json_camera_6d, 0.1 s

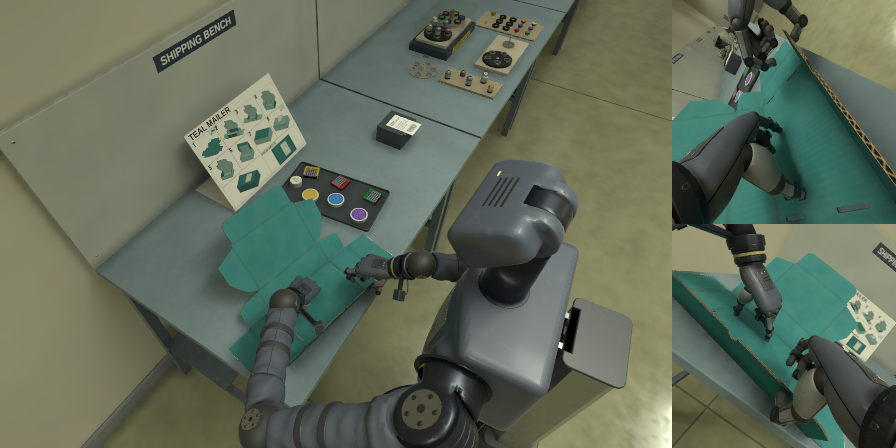R 70 180 1273, -26 60 76, -88 -47 7, 27, tips 15 17 107, 16 73 108, 7 44 74, -10 40 66, -21 39 60. L -91 230 1281, -21 49 85, -59 63 -51, 63, tips 15 6 124, 15 -99 125, 6 -44 74, -10 -40 66, -21 -39 60. Base. Camera 1152, -1 -63 -77
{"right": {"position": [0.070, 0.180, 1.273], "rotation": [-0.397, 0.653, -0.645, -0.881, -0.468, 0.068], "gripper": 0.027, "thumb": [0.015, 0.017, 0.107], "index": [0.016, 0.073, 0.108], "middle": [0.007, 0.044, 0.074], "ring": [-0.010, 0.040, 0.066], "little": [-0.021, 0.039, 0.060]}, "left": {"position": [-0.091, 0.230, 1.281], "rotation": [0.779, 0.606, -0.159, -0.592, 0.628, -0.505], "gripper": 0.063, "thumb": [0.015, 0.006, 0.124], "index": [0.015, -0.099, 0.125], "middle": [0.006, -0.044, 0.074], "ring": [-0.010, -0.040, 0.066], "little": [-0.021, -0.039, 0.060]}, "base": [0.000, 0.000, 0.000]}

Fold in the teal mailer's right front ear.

{"right": {"position": [0.088, 0.175, 1.287], "rotation": [-0.482, 0.548, -0.684, -0.835, -0.525, 0.167], "gripper": 0.033, "thumb": [0.016, 0.013, 0.109], "index": [0.015, 0.080, 0.110], "middle": [0.007, 0.044, 0.074], "ring": [-0.010, 0.040, 0.066], "little": [-0.021, 0.039, 0.060]}, "left": {"position": [-0.091, 0.244, 1.289], "rotation": [0.782, 0.599, -0.173, -0.593, 0.628, -0.503], "gripper": 0.047, "thumb": [0.022, 0.001, 0.125], "index": [0.018, -0.093, 0.127], "middle": [0.006, -0.044, 0.074], "ring": [-0.010, -0.040, 0.066], "little": [-0.021, -0.039, 0.060]}, "base": [0.000, 0.000, 0.000]}
